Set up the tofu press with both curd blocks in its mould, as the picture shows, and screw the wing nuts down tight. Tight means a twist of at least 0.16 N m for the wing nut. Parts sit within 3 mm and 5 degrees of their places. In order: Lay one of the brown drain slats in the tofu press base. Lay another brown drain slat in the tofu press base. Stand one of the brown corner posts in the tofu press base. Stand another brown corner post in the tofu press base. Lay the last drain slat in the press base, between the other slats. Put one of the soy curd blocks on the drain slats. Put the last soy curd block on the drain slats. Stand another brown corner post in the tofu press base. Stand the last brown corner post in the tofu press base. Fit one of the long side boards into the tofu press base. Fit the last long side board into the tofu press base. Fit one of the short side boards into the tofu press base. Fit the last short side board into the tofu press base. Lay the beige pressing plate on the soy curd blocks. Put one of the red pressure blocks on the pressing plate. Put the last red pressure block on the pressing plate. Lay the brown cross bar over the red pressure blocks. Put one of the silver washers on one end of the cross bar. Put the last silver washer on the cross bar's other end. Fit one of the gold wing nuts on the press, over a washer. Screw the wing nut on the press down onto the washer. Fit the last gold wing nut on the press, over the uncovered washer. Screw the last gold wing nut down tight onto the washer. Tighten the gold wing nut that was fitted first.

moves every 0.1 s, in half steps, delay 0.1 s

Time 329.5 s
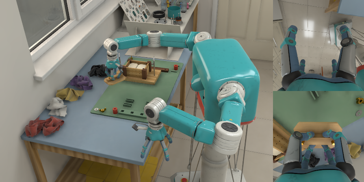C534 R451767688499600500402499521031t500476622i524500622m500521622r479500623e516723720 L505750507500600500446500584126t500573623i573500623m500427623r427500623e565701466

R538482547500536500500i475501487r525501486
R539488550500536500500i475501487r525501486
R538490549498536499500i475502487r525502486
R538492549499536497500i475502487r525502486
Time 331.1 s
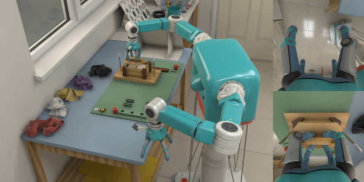C534 R481763732500600500459500591031t500476622i524500623m500521622r480500623e551714751 L505750507500600500446500584126t500573623i573500623m500427623r427500623e565701466

R517506525t500518491i475503487r524503486
R509514510i475503487r524503486
R503516503i476503487r524503486
R502512501i476503487r524503486
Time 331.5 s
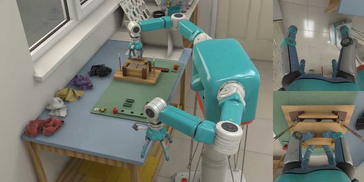C534 R483766735500600500458500591031t500476622i523500622m500521622r480500623e554714752 L505750507500600500446500584126t500573623i573500623m500427623r427500623e565701466

R502510501i476503487r524503486
R502506501i476503487r524503486
R502504501i476503488r524503487
R503502499i476503488m500478489r524503487
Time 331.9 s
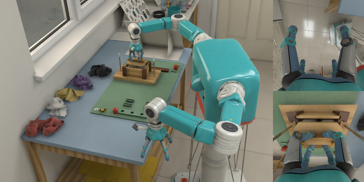C534 R483768735500600500458500591031t500476622i523500622m500521622r480500623e554715752 L505750507500600500446500584126t500573623i573500623m500427623r427500623e565701466

R501502498i476503488r524503487e500494500 Le500502500
R501500498i476503487m500477488r524503486
Ri476504487r524503486
Ri476504487r524504486
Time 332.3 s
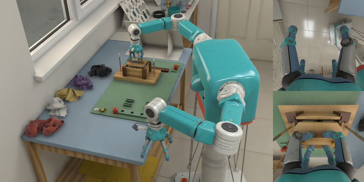C534 R483769735500600500458500591031t500476622i523500622m500521622r480500623e554714752 L505750507500600500446500584126t500573623i573500623m500427623r427500623e565701466

Ri476504487r524504486
Ri476504487r524504486
Ri476504487r524504486
Ri476504488m500478489r524504487
Ri476504488r524504487
Ri476504487r524504486
R500498500i476504487m500477488r524504486
R499498502500498500500i476504487r524504486
Ri476504487r524504486
R501500498i476504488m500478489r524504487
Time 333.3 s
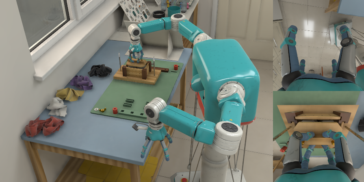C534 R483770735500600500458500591031t500476622i523500622m500521622r480500623e554714752 L505750507500600500446500584126t500573623i573500623m500427623r427500623e565701466

R502502496i476504488r524504487
R503504499i476504487r524504486
R502506501i476504487m500477488r524504486
R502506501i476504487r524504486
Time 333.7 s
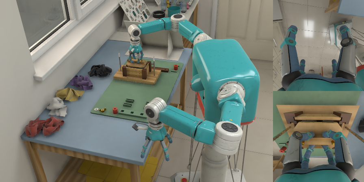C534 R483771735500600500458500591031t500476622i523500622m500521622r480500623e554715752 L505750507500600500446500584126t500573623i573500623m500427623r427500623e565701466

R502504501i476504487r524504486
R501504498i476504487m500478489r524504486
R501504498i476504487r524504486
R502504501i476505488r524504487
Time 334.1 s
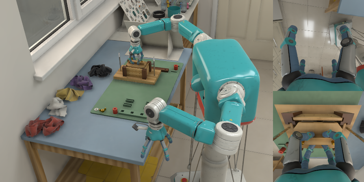C534 R483773735500600500458500591031t500476622i523500622m500521622r480500623e554716752 L505750507500600500446500584126t500573623i573500623m500427623r427500623e565701466

R502504501i476505487r524505486
R502506501i476505487r524505486
R503506499i476505487r524505486
Ri476505487r524505486
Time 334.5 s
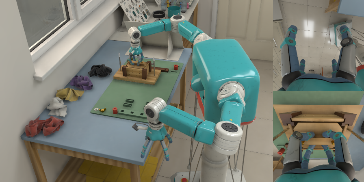C534 R483775735500600500458500591031t500476622i523500622m500521622r480500623e554716752 L505750507500600500446500584126t500573623i573500623m500427623r427500623e565701466

Ri476505487r524505486
Ri476505487r524505486
Rt500517492i476505488r524505487
Ri476505488r524505487
Ri476505487r524505486
Ri476505487r524505486
Ri476505487r524505486
Ri476505487r524505486
R500496500i476505487r524505486
Ri476505487r524505486
R500498500i476505487r524505486
R502500501i476505487r524505486
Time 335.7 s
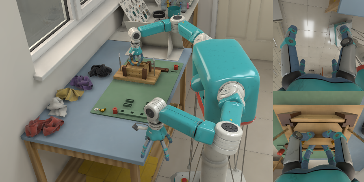C534 R483776735500600500458500591031t500476622i523500622m500521622r480500623e554717752 L505750507500600500446500584126t500573623i573500623m500427623r427500623e565701466

R502500501i476505487r524505486
R500500500i476505487r524505486
Ri476505487r524505486
R502496501i476505487r524505486
Ri476505487r524505486
Ri476506487r524505486
Ri476506487r524506486
Ri476506487r524506486
Ri476506487r524506486
R500498500t500514494i480502491m500482492r520502490
Rt500505498i492502497m500493498r508502497
Rt500499500i501500500m500501500r499500500
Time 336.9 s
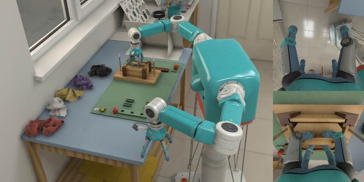C534 R483776735500600500458500591033t500475622i524500623m500522623r478500623e553717752 L505750507500600500446500584126t500573623i573500623m500427623r427500623e565701466

R502498501t500498500i502500500m500502500r498500500
Rt500497500i503500500m500503500r497500500
Rt500496500i503500500m500504500r497500500
Rt500492500i508500500m500511500r489500500
Rt500492500i509500500r489500500
Rt500496500i505500500m500507500r492500500
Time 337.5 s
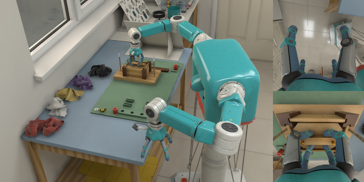C534 R483776735500600500458500591048t500468623i530500623m500529623r471500623e554717752 L505750507500600500446500584126t500573623i573500623m500427623r427500623e565701466

Rr497500500
hold
hold
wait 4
R500484500
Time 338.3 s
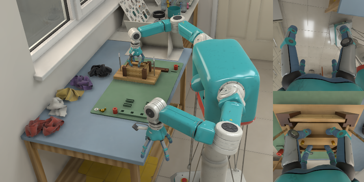C534 R483776735500600500458500591055t500466623i534500623m500534623r466500623e554717752 L505750507500600500446500584126t500573623i573500623m500427623r427500623e565701466

R501468498
R498452490
R494450478
R486466457
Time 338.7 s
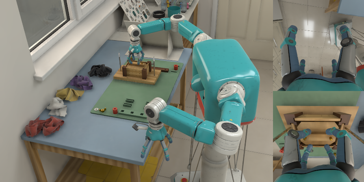C534 R482768733500600500458500591055t500466623i534500623m500534623r466500623e553714752 L505750507500600500446500584126t500573623i573500623m500427623r427500623e565701466

R480488437
R475496426
R474498423
R474498425
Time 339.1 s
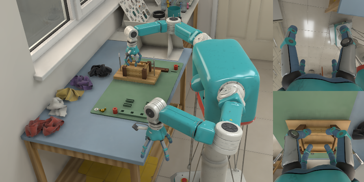C534 R477767718500600500458500591055t500466623i534500623m500534623r466500623e543719747 L505750507500600500446500584126t500573623i573500623m500427623r427500623e565701466

R473498427
R475500428
R477504429
R477508427
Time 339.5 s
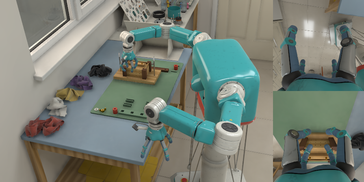C534 R471768702501600500458500591055t500466623i534500623m500534623r466500623e533723739 L505750507500600500446500584126t500573623i573500623m500427623r427500623e565701466

R476510424
R476510424
R477508427
R479506428e461504450
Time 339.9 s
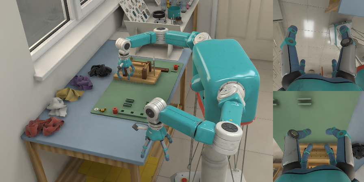C534 R465771685500600500458500591055t500466623i534500623m500534623r466500623e523727729 L505750507500600500446500584126t500573623i573500623m500427623r427500623e565701466

R480506426
R479506423
R479510423
R479508423
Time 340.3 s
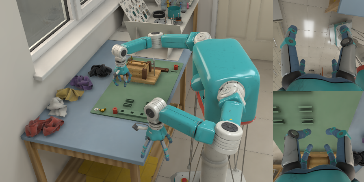C534 R461773669501600500458500591055t500466623i534500623m500534623r466500623e515728716 L505750507500600500446500584126t500573623i573500623m500427623r427500623e565701466

R480506421
R479504423
R478504425
R475502426
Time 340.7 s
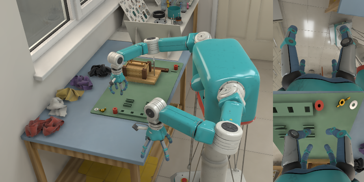C534 R455775652501600500458500591055t500466623i534500623m500534623r466500623e508729701 L505750507500600500446500584126t500573623i573500623m500427623r427500623e565701466

R477502429499502502500
R478510440
R482522455
R491528474
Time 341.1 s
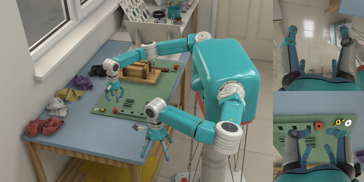C534 R450779639500600500459500591055t500466623i534500623m500534623r466500623e506729686 L505750507500600500446500584126t500573623i573500623m500427623r427500623e565701466

R498528488
R503524499
R502520501
R500514500
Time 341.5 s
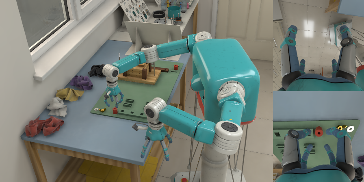C534 R450785637500600500458500591055t500466623i534500623m500534623r466500623e506732684 L505750507500600500446500584126t500573623i573500623m500427623r427500623e565701466

R500510500
R500506500
R502506501
R502504501
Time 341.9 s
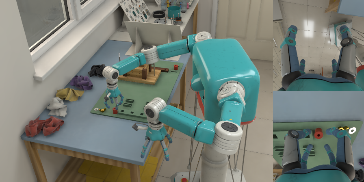C534 R450787637500600500459500591055t500466623i534500623m500534623r466500623e506733684 L505750507500600500446500584126t500573623i573500623m500427623r427500623e565701466

R502504501
R502502501
R502502501
hold
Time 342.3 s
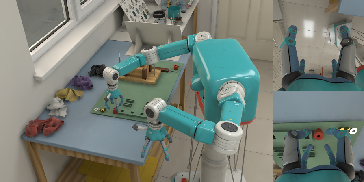C534 R450789638500600500458500591055t500466623i534500623m500534623r466500623e506734683 L505750507500600500446500584126t500573623i573500623m500427623r427500623e565701466

R501500498
hold
hold
R502496501
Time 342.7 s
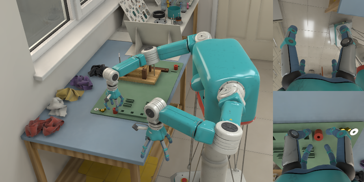C534 R450789637500600500458500591055t500466623i534500623m500534623r466500623e506734683 L505750507500600500446500584126t500573623i573500623m500427623r427500623e565701466

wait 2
Rt500504500i496500500m500496500r504500500
R502500501
R502502501t500500501i499500500m500499500r501500500
R502502501t500504499i492500498m500492498r508500498
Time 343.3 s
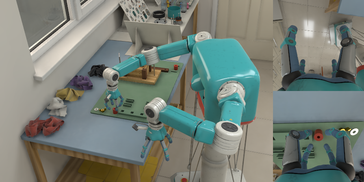C534 R450790638500600500459500591049t500469623i531500623m500531623r469500623e507734683 L505750507500600500446500584126t500573623i573500623m500427623r427500623e565701466

R502502501t500501500i499500500m500499500r501500500
R504506502t500506498i492500498m500492498r508500498
R502508501t500499501i502500501m500501501r499500501
R500506500t500499501m500502501r498500501
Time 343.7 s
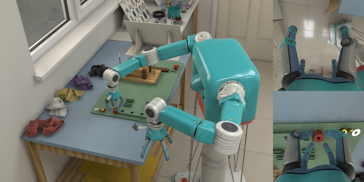C534 R450792638500600500458500591040t500472622i526500622m500526622r474500622e507735683 L505750507500600500446500584126t500573623i573500623m500427623r427500623e565701466

R500504500r496500501
R502504501
R502506501e497498501
R501508503
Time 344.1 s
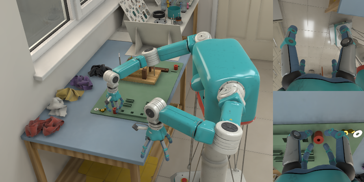C534 R450794638500600500458500591046t500470623i529500623m500529623r471500623e507736683 L505750507500600500446500584126t500573623i573500623m500427623r427500623e565701466

hold
R502498501
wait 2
Rt500505500i496500500m500495500r505500500
hold
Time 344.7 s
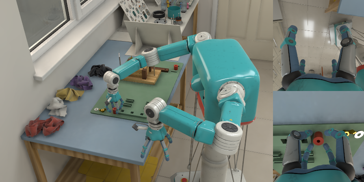C534 R450795638500600500459500591046t500470623i529500623m500529623r471500623e507736683 L505750507500600500446500584126t500573623i573500623m500427623r427500623e565701466

Rt500505500i495500500m500495500r505500500
Rt500505500i495500500m500495500r505500500
Rt500505500i495500500m500495500r505500500
Rt500505500i495500500m500495500r505500500
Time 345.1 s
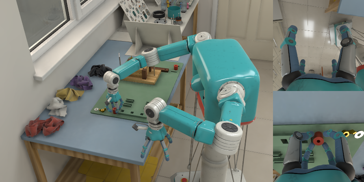C534 R450795638500600500458500591033t500477623i524500623m500523623r476500623e507736683 L505750507500600500446500584126t500573623i573500623m500427623r427500623e565701466

Rt500505500i495500500m500495500r505500500
Rt500505500i495500500m500495500r505500500
Ri495500500m500494500r505500500
Rt500502499i498500499m500498499r502500499
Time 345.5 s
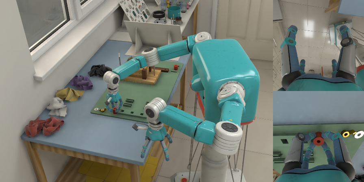C534 R450795638500600500458500591024t500482624i520500624m500519624r481500624e507736683 L505750507500600500446500584126t500573623i573500623m500427623r427500623e565701466

R502498501t500507497i491500496m500490495r509500496
Rt500512494i484500492m500483491r516500492
Rt500515492i480500489m500479488r520500489
Rm500480489
Ri481500490
Rr518500490
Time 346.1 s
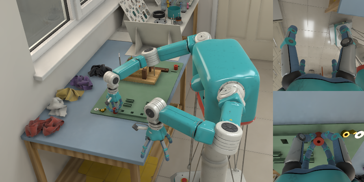C534 R450795638500600500458500591021t500483623i518500623m500518623r483500623e507736683 L505750507500600500446500584126t500573623i573500623m500427623r427500623e565701466

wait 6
R500482500
R500466500
R503452503
R506446511
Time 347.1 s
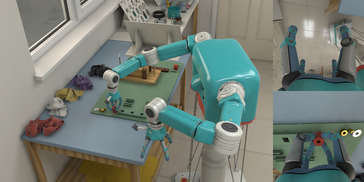C534 R450791638500600500459500591021t500483623i518500623m500518623r483500623e506734684 L505750507500600500446500584126t500573623i573500623m500427623r427500623e565701466

R512450532
R519458552
R520464563
R520464565
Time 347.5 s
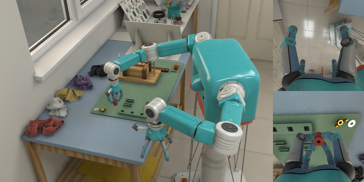C534 R452781646500600500458500591021t500483623i518500623m500518623r483500623e507731696 L505750507500600500446500584126t500573623i573500623m500427623r427500623e565701466

R520466563
R520468563
R519470567e518482558
R518470569
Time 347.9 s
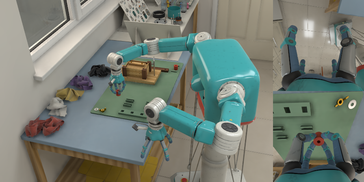C534 R456775660500600500458500591021t500483623i518500623m500518623r483500623e511728710 L505750507500600500446500584126t500573623i573500623m500427623r427500623e565701466

R518472569
R519476572
R518476573
R517476575
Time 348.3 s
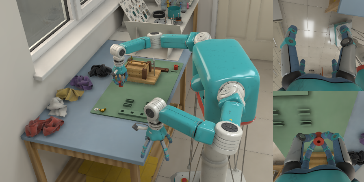C534 R460770676500600500459500591021t500483623i518500623m500518623r483500623e518726722 L505750507500600500446500584126t500573623i573500623m500427623r427500623e565701466

R516476573
R515476570
R515476570
R515474572501500498500
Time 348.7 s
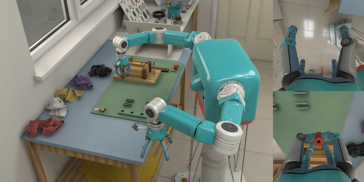C534 R463765692500600500459500591021t500483623i518500623m500518623r483500623e525723732 L505750507500600500446500584126t500573623i573500623m500427623r427500623e565701466

R516474573
R516476573
R517478571
R520482570e538478532
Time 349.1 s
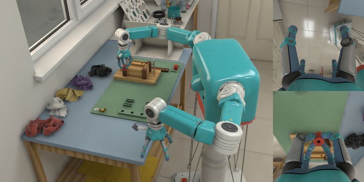C534 R467761708500600500458500591021t500483623i518500623m500518623r483500623e532719739 L505750507500600500446500584126t500573623i573500623m500427623r427500623e565701466

R522486571
R522490571
R517494571 L502498501
R515494570
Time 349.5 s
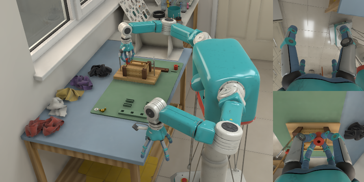C534 R471759723501600500458500591021t500483623i518500623m500518623r483500623e540716745 L505750507500600500446500584126t500573623i573500623m500427623r427500623e565701466

R518494564
R516496557
R512504538
R506512520
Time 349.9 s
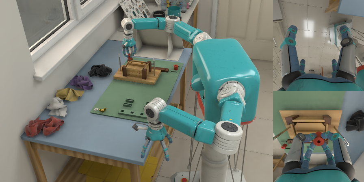C534 R474759736501600500459500591021t500483623i518500623m500518623r483500623e545714748 L505750507500600500446500584126t500573623i573500623m500427623r427500623e565701466

R501514507
R499512502
R500508500
R502506501
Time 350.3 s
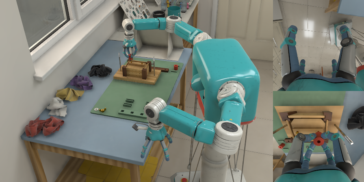C534 R474762738501600500458500591021t500483623i518500623m500518623r483500623e545715748 L505750507500600500446500584126t500573623i573500623m500427623r427500623e565701466

R503504499
R503504499
R501502498
R502502501
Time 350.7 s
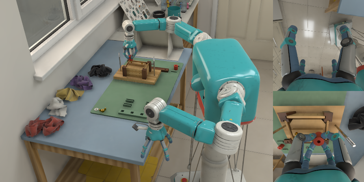C534 R474764738501600500458500591021t500483623i518500623m500518623r483500623e546716748 L505750507500600500446500584126t500573623i573500623m500427623r427500623e565701466

hold
hold
hold
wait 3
R504498500
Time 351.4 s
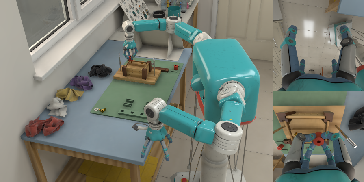C534 R474765738501600500458500591021t500483623i518500623m500518623r483500623e546716749 L505750507500600500446500584126t500573623i573500623m500427623r427500623e565701466

hold
R503500499
R502502501
R500504500
